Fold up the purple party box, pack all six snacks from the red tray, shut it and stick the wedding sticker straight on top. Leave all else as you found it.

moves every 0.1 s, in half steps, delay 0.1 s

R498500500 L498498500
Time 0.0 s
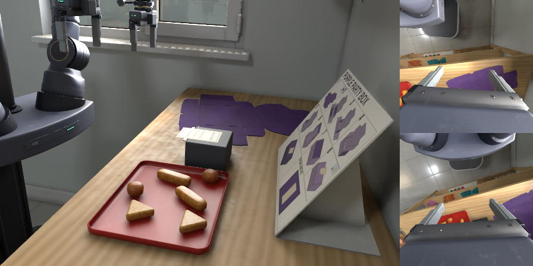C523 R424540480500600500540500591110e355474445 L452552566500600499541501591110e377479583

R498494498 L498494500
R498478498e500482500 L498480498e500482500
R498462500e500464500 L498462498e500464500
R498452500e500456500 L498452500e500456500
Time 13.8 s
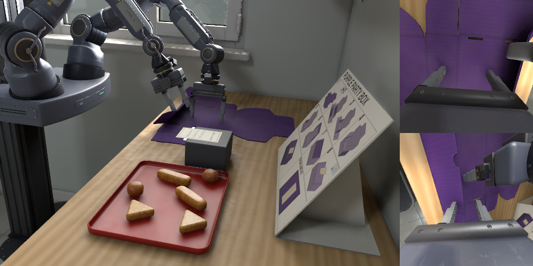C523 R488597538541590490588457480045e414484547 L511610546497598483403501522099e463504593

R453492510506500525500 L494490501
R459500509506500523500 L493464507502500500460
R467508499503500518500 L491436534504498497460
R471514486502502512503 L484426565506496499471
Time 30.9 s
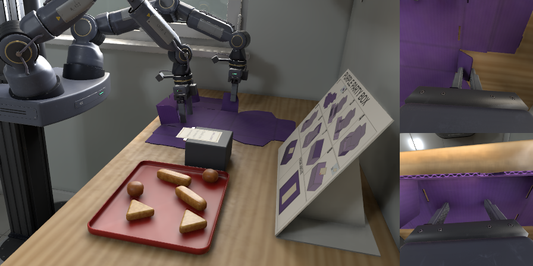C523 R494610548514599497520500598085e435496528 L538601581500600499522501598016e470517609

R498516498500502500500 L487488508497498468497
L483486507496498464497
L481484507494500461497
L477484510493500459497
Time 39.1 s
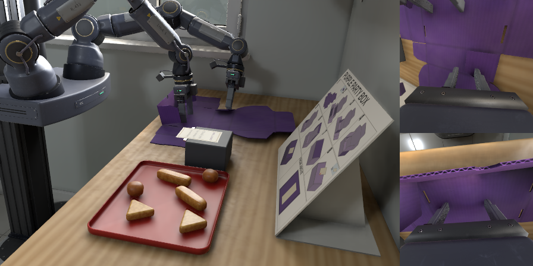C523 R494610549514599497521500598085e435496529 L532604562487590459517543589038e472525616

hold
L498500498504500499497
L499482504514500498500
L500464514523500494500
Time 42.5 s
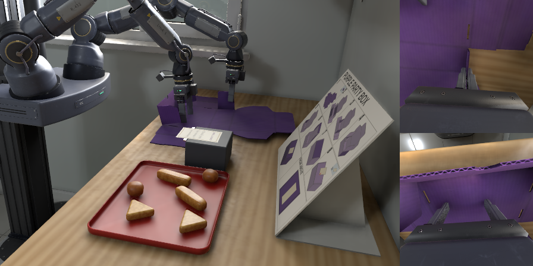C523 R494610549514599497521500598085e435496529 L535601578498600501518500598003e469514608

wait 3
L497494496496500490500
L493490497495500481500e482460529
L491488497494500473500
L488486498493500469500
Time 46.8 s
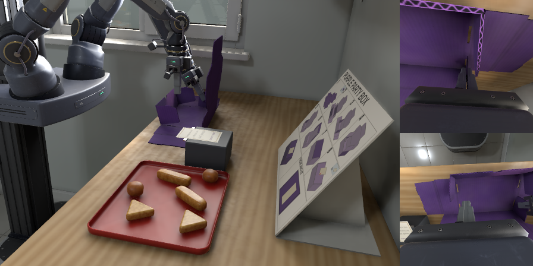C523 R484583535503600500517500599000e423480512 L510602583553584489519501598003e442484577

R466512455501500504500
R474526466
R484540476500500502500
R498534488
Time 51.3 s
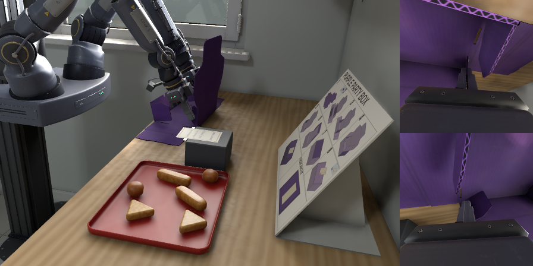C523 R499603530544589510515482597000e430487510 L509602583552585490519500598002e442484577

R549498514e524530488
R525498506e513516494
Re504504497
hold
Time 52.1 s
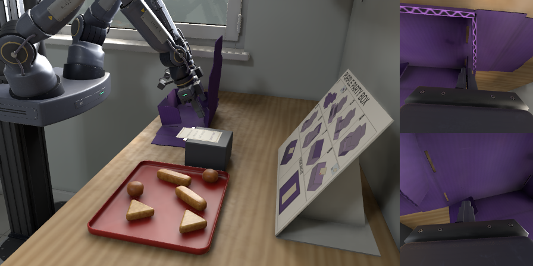C523 R506603535544589510515482597000e433490510 L510602583552585490518500598002e442484577

R452426455
R469412456
R478412451503500504500
R477424433503500508500
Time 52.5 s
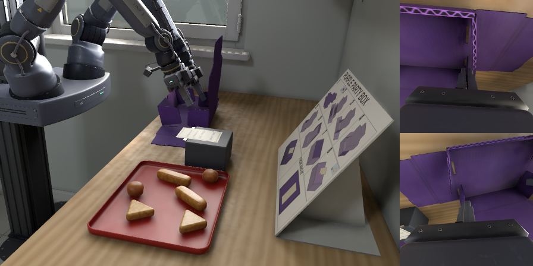C523 R496588527545589510515481597000e421478501 L510602583552585490518500598002e442484577

R476434415504500510500
R477438407504502510500
R479440408504502510500
R478442412502502510500
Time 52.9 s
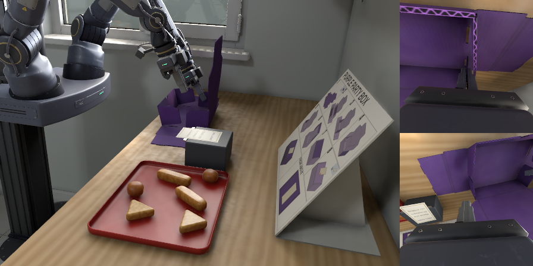C523 R492573510540591512517480597000e408474483 L510602583552585490518500598002e442484577

R481454430501500508500
R486466454
R492478473500500502500
R496492490
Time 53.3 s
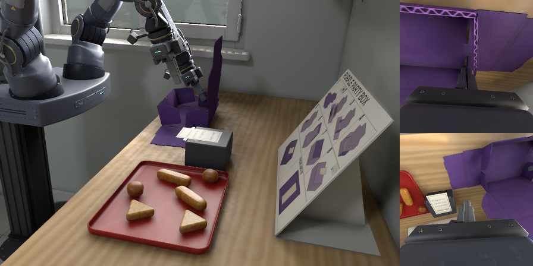C523 R488563494535593513518480596000e399473475 L510602583552585490519500598002e442484577

hold
R498500500
hold
hold
hold
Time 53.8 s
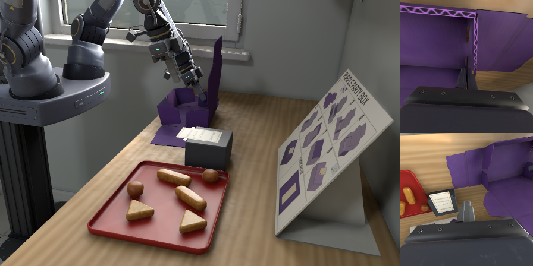C523 R487562493535593513518480596000e398473475 L510602583552585490519500598002e442484577

R498498502
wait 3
R498512490504500499500 L499502504494500501506
R501526480508500499500 L501502506486500502500
R500532476510498498500 L501502508479500505500
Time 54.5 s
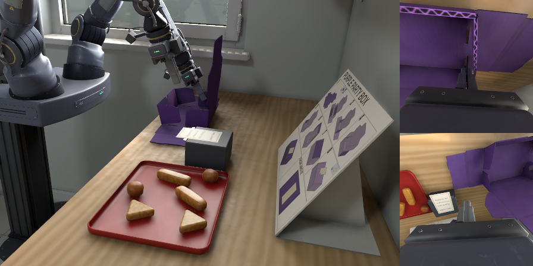C523 R487564492535593515518478596000e398473474 L510602583552584487519503598002e442484578

R500532478510498498500 L499502508477500506500
R501532480510498498500 L499502508474500504500
R498530478510498498500 L499502508476500504500
R498530478510498496500 L499502506479500505500
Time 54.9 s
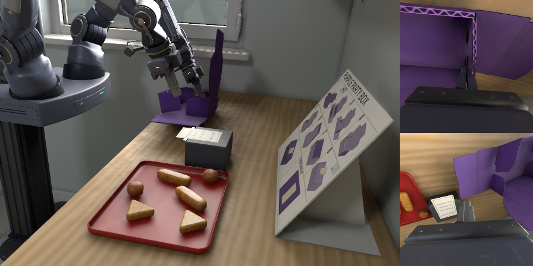C523 R488571487535591522517471594000e400477469 L510602584549582472519521596003e447483593

R499534480510498496500 L499504504482500503500
R497542496508500499500 L499504504488498502500
R498548512508500499500 L500502502
R500552526510500498500
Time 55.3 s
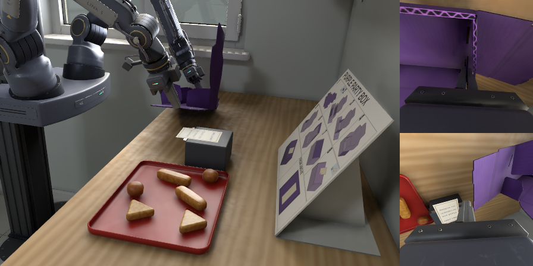C523 R488580484536589528515464592000e402482463 L510602585548580464518531593003e450484601

R503544530510500498500
R503512528506500499500 L500502500502500500500
R502480526 L500502500506500499500
R502466526502500498500 L500502500508500499500
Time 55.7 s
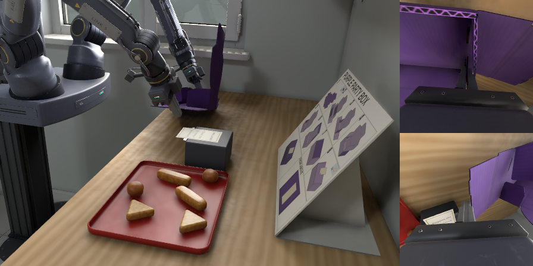C523 R489586490537587533515459590000e406487460 L510602585548580465518530594003e449484601

R503470530504500499500 L500502498510500498500
R504476536 L499502496512500498500
R506480539502498500514 L499504494514502498500
R507486543504500499511 L499504494516502497500
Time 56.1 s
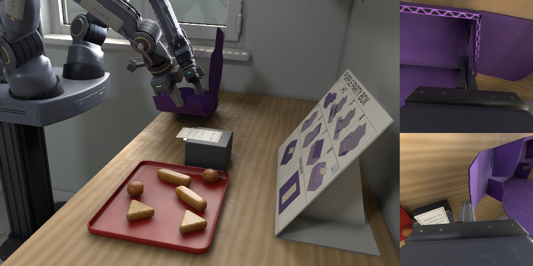C523 R490580495538586535515457589000e405484463 L510602584550582473518521596003e448483596

R508490549504500499530 L499504494518502497500
R506498552504500499500 L499504494518500499500
R506506550504500499538 L497504494516500499500
R506512548504500499500 L497504496514502498500
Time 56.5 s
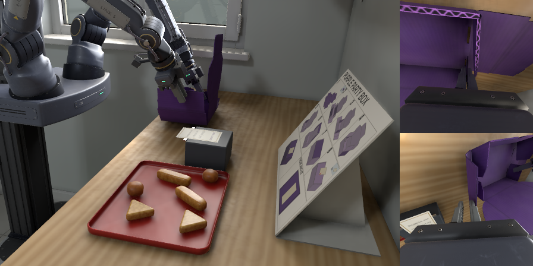C523 R492579505538585537515455588018e408483466 L510602583551584484518508598003e445483587

R508514547504500499529 L497504496512502498500
R508506551
R506494552500500500512 L500502498504500501500
R505496546494498499500
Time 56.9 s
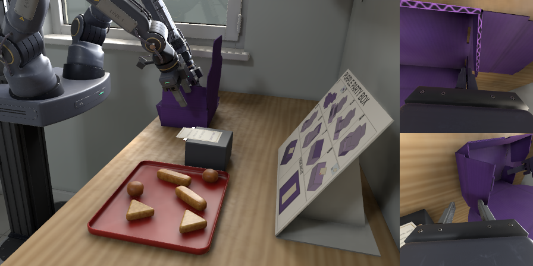C523 R494581516538584539515453587061e413484470 L510602583553584489518501598003e442484579

R506508536488500500508
R505518532486500502500 L498504500500502500500
R505522530484500503500
R502528524482500503500
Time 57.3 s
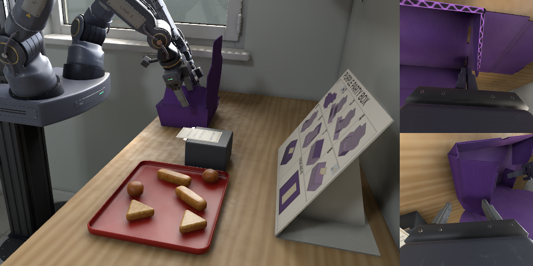C523 R495583523537587532515460591073e417482480 L510602583553584490518500598003e442484579

R501530518480500503500
R498534511479500505500
R496534503479500505503
R495532495478500504500
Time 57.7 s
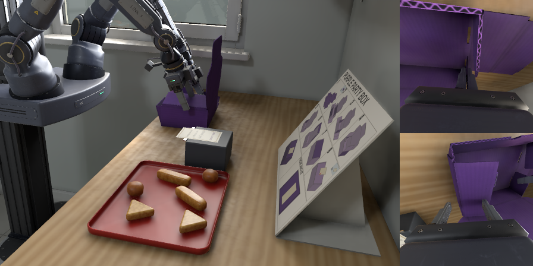C523 R496589527535592519516474595074e422481493 L510602583553584490518500598003e442484578

R496532490478500504496
R496534488479500505500
R496542488477500508496
R496552487473500508500 L500502500
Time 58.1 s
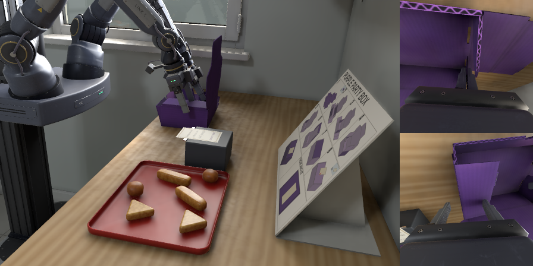C523 R496591527535593509516485598075e424481504 L510602583553584490518500598003e443484578

R495564479471502509496
R499574480474504502500
R504502497500500500500 L502502498500500500500
hold
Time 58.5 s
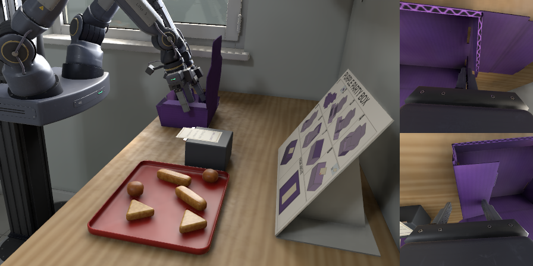C523 R496591527538593503515491599072e424481511 L510602583553584490518501598003e443485578

hold
R496508503490500504504
hold
R496506499496500501500
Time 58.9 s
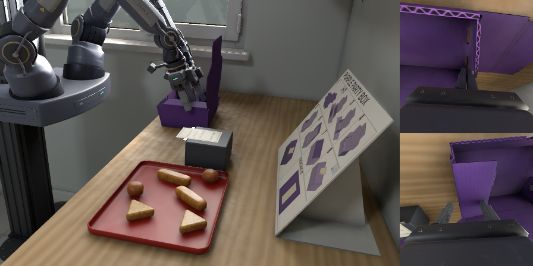C523 R497591527535594505515490598066e424481508 L510603582553584489519501598003e442484578

R496506499498500500496
R496508501
R496510501 L500500502500500500530
R496510501498500500506
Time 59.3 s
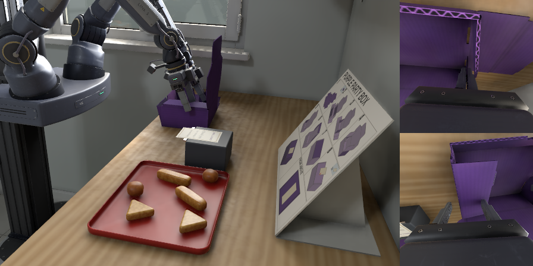C523 R497591527535594504515490598070e424480509 L510603582553584489519501598003e442484578

hold
R495508497
hold
L498500500
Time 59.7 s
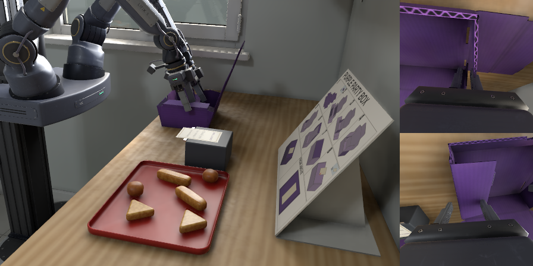C523 R497592528536593504515490598067e424481509 L510603583553584489519501598025e443484578

hold
hold
L498496500500500502500
L492484499503504508500
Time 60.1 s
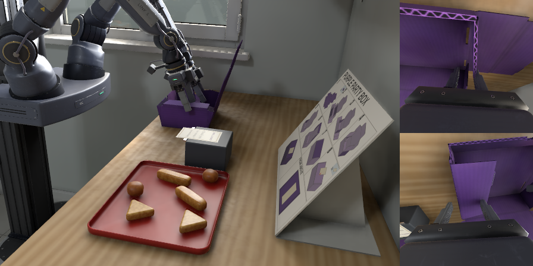C523 R497592528536593504515490598067e424481509 L510603583553584489519501598033e443485578

L486474502506508511509
L485472505508512511500
L491466506508514509500
L495464505507514507500
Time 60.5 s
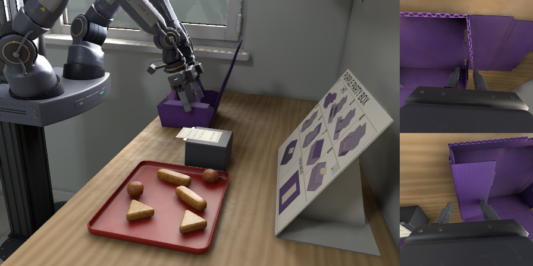C523 R497592528536593504515490598066e424481509 L508598583546588490525498597033e443479599

L490468504508516509500
L488472498508518511512
L488472500512534512500
L486478502518558513500
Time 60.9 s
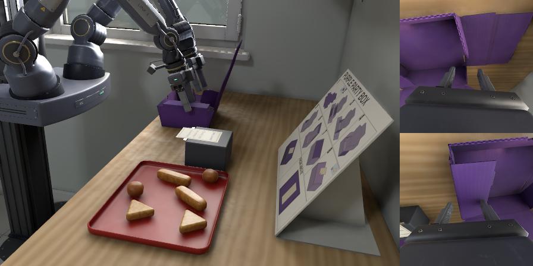C523 R497592528536593504515490598067e424481510 L506591584538592490538494592054e442478620

L489482506523576515512
L491486506525584514500
L492490503525586514511
L492492503523588515500
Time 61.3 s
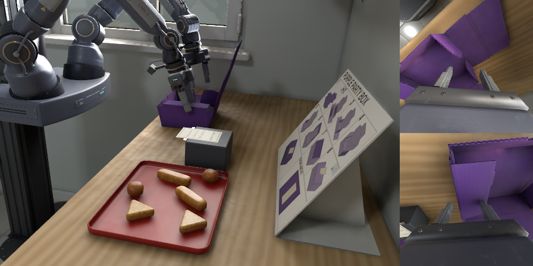C523 R497592528536593504515490598066e424481510 L504587586522597490581487557073e443482632

L492494503522586513510
L494494503520580511500
L494496503517566507503
L496498503511544504500
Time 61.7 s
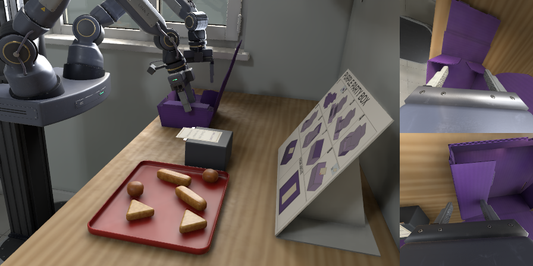C523 R497592528536593504515490598067e424481510 L504586587508600496600492498090e448488635

L496498501507524503500
L498498500504508501500
L498498498502502500500
hold
